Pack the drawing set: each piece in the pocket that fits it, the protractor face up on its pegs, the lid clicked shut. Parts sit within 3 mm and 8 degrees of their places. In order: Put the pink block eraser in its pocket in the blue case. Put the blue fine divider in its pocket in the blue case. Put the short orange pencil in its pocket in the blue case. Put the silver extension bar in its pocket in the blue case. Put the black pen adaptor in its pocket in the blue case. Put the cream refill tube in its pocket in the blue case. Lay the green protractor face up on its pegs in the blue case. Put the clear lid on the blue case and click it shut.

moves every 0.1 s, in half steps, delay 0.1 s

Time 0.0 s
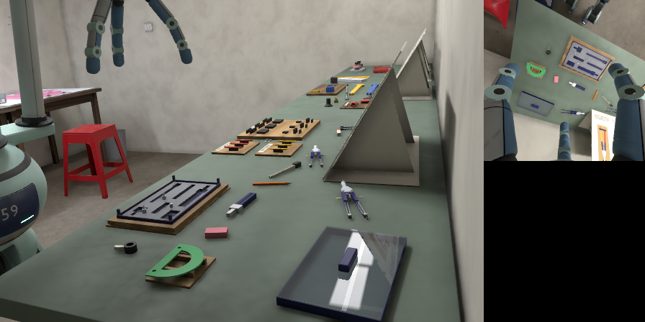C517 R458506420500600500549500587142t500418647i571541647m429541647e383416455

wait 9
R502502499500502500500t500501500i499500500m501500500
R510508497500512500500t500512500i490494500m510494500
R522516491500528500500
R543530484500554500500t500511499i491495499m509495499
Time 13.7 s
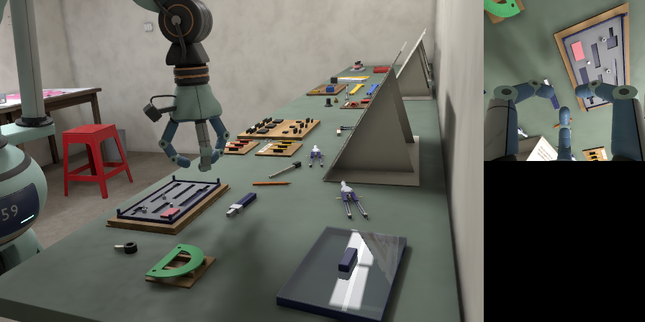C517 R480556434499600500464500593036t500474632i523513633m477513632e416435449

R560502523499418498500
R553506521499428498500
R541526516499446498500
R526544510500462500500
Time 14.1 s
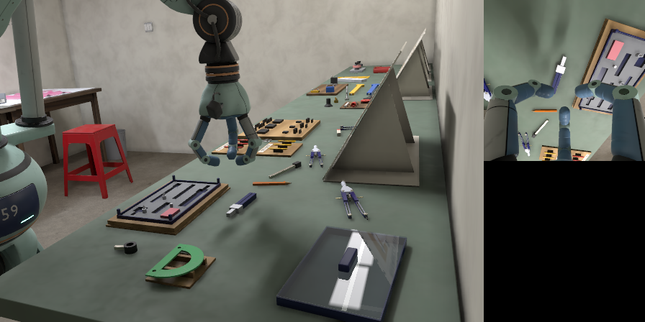C517 R492557439500600500419500559036t500474632i523513633m477513632e423442451

R513544506502480499500
R503534503
R498518501499500498500
hold
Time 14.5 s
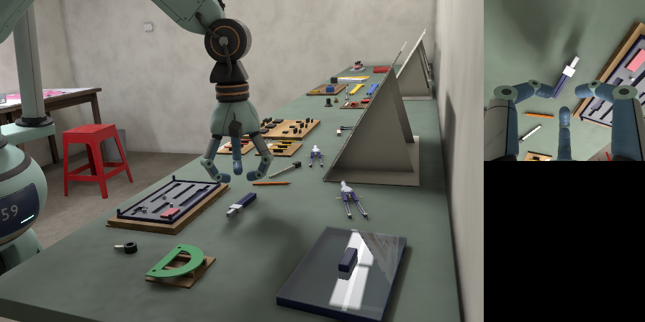C517 R494566440500600500413500548036t500474632i523513633m477513632e428448451

R500500500
hold
R500504500
R500520500500498500500
R501540502
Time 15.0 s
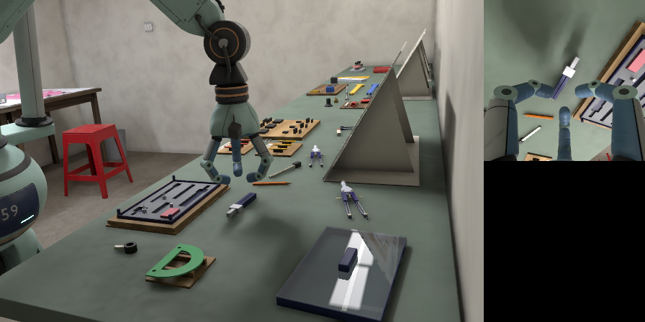C517 R494566440500600500413500549036t500474632i523513633m477513632e428448451

R501550502500498500500
R498550501
R497538499
R498524501
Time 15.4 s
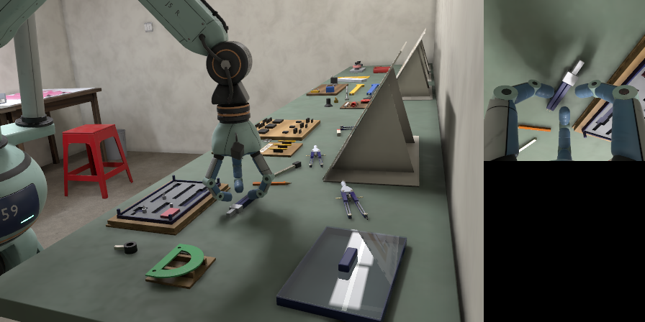C517 R494576440500600500412500547036t500474632i523513633m477513632e432454450

hold
R500502500
hold
hold
Rt500505500i496498500m504497500
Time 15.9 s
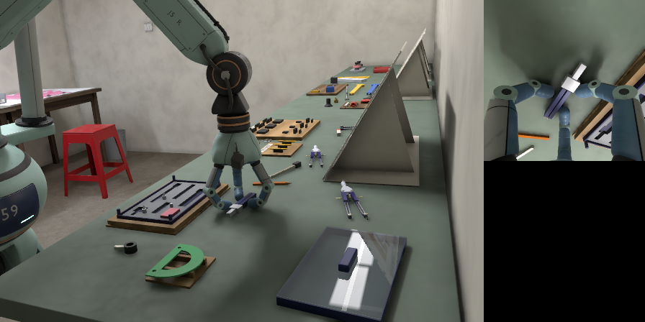C517 R494579440500600500412500547036t500474632i523513633m477513632e433455450

hold
Ri496498500
Rt500503500i496497500m504498500
Ri496497500m504498500
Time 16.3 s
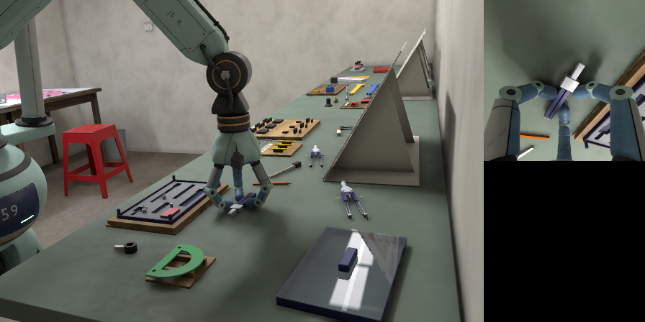C517 R494579440500600500412500547027t500479632i519511633m481511632e433455450

Rt500503500i496497500m504498500
Rt500498500i501500500m504498500
Rm504497500
Rm504497500
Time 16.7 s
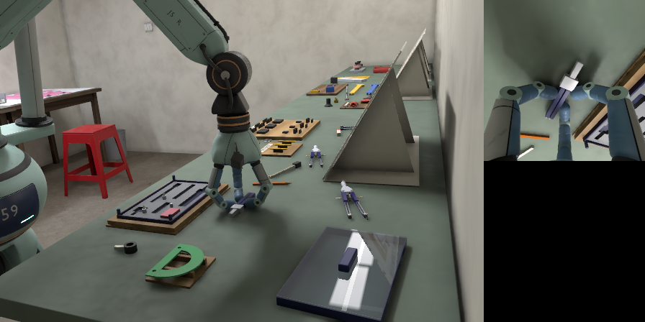C517 R494579440500600500412500547023t500479633i517510633m485509633e433455450

Rm504497500
Rm505497500
Rm505497500
Rt500501500i499500499m501499499
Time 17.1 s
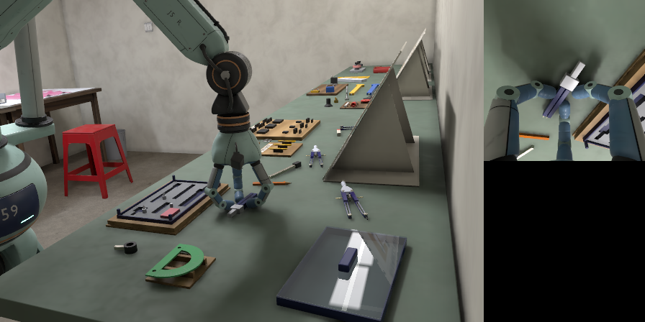C517 R494579440500600500412500547021t500477633i518510633m489507633e433455450

Rt500504499i496498498m502498498
Rt500506497i494497496m504497495
Rt500507497i493496496m506496495
Rm505495495
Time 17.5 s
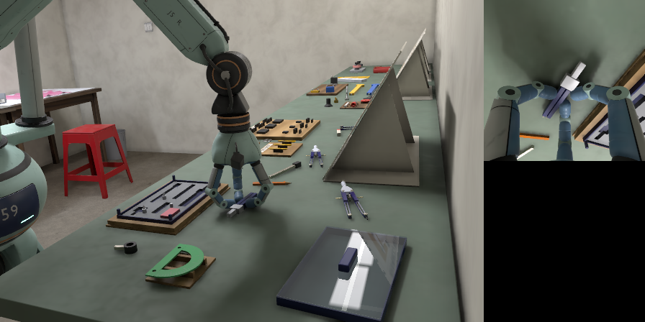C517 R494579440500600500412500547016t500479632i515509631m491507632e433455450

Rt500506498i496497499m506494496
hold
Rm505494496
R500498500
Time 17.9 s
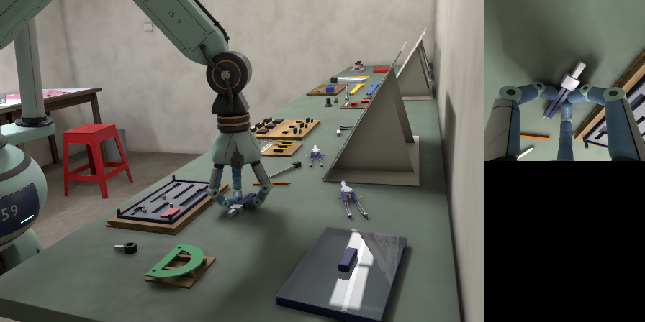C517 R494579440500600500412500547012t500480632i511507630m494507632e433455450

R500486500
R499470503500502500500
R495442504500514500500
R491420505499528498500
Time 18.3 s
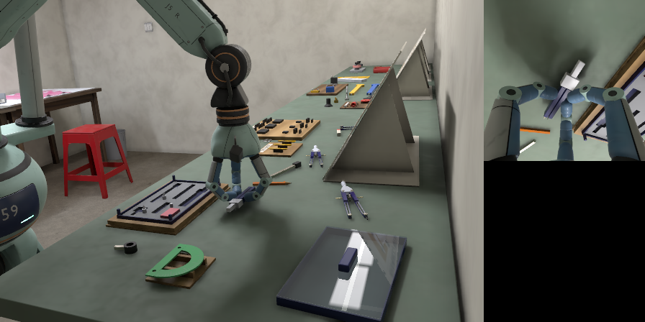C517 R494574440500600500413500549012t500480632i511507630m494507632e432453450

R487418506499552498500
R483430507497574499500m502494496
R482454508497588499500
R480474509499596496500
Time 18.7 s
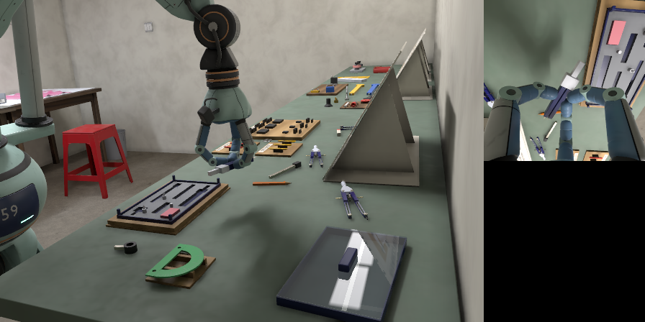C517 R491558442502600498442503581012t500480632i511507630m494507631e424442452

R478490509499598496500
R478496509501598496500
R480500509500598494500t500506496i500497498m502493497
R480500509500598494500
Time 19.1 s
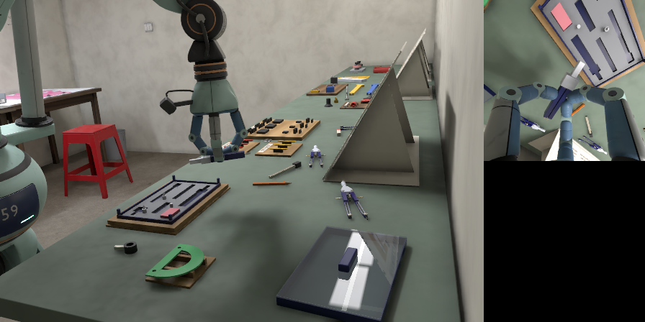C517 R486556443503600496511504599012t500480632i511507630m494507631e419437454

R478500509500598494500
R476500510502600493500
R476500510502598493500
R478500509501598491500
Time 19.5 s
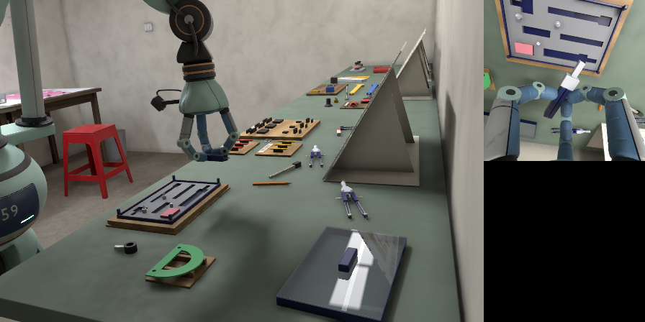C517 R481556445505600493575501566012t500480632i511507629m494507631e416434455

R478500509501598491500
R478502509503596491500
R479510507503592491500t500506497m501493498
R483520506503582491500
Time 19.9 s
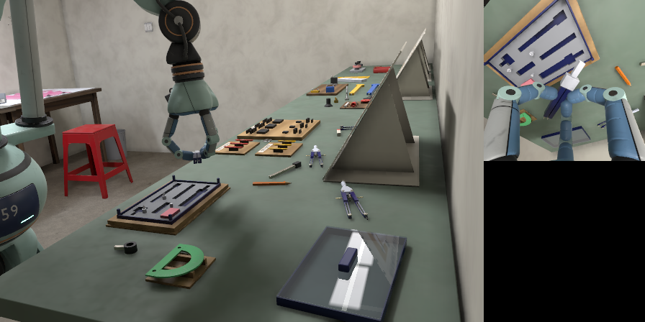C517 R477556447506599491600494500012t500480632i511507629m494507631e413432457

R489542504502558493500
R494560500501536496500
R498554501499518498500
R498536501
